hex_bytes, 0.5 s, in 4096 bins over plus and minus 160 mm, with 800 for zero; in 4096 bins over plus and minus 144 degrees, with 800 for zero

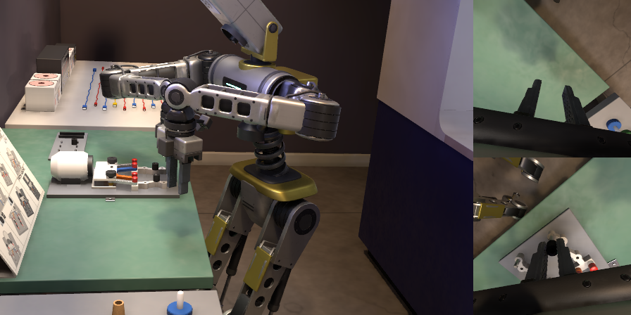R -134 576 1543, 0 100 0, -27 0 -96, 16. L -95 515 1261, 0 100 0, 62 0 -79, 35. Base. Camera 1547, 2 33 94, 100 -7 0

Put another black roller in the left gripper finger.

80B7FA8088017FF7FAEE0800800800800800800AE2800800800
